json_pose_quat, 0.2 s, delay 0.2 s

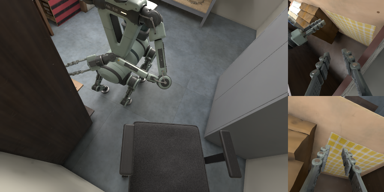R 563 -333 629, 41 7 -91, -16 99 0, 34. L 486 -83 696, 70 -69 -18, 38 58 -72, 34. Camera 821 443 1373, -50 -11 -86, -44 89 14
{"right": {"position": [0.563, -0.333, 0.629], "rotation": [0.214, -0.077, 0.974, 0.017], "gripper": 0.034}, "left": {"position": [0.486, -0.083, 0.696], "rotation": [0.449, -0.017, 0.768, -0.457], "gripper": 0.034}}

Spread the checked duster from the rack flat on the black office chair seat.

{"right": {"rotation": [0.215, -0.077, 0.974, 0.017]}, "left": {"position": [0.520, -0.118, 0.659], "rotation": [0.401, -0.006, 0.852, -0.337]}}
